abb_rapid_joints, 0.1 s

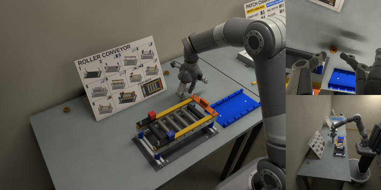R joints 5 26 -6 101 -16 61 47, 599 -97 867, 1 -3 -100, 27 -96 3, 42, tips 0 -34 176, 30 124 157, 0 32 178, -30 125 157. Torso joints 631. Base. Camera -20 523 1635, 64 -38 -67, -52 -85 -1
MoveAbsJ [4.8,25.9,-5.6,101.0,-15.5,61.1,47.4], vmax, fine, tool0;
g_MoveTo 41.9;
Set_thumb [0.0,-33.7,176.0];
Set_index [30.3,124.5,156.9];
Set_middle [0.0,31.5,177.9];
Set_ring [-30.3,124.7,156.8];
Set_torso [630.5];
Set_base [0.0,0.0,0.0];

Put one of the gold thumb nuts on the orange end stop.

MoveAbsJ [4.9,26.6,-5.6,101.0,-15.2,60.3,47.5], vmax, fine, tool0;
g_MoveTo 42.1;
Set_thumb [0.0,-33.6,176.1];
Set_index [30.3,124.5,156.8];
Set_middle [0.0,31.9,178.0];
Set_ring [-30.3,124.6,156.9];
